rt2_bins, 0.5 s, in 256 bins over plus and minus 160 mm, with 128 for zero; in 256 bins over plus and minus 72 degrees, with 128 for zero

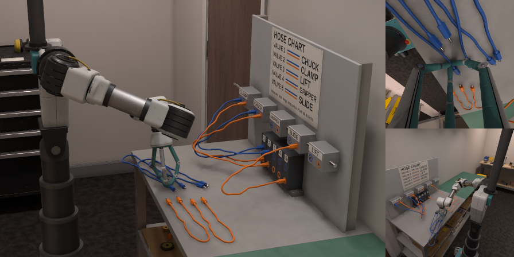R 397 -70 11, 6 -27 -96, 66 -71 24, 3, tips 0 -3 198, 11 6 197, -5 4 198. Base. Camera -143 -2156 1025, 27 90 -34, 96 -29 1

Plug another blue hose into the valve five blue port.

0 139 123 177 128 128 129 255 128 128 128 127 128 128 128 128 128 128 128 128
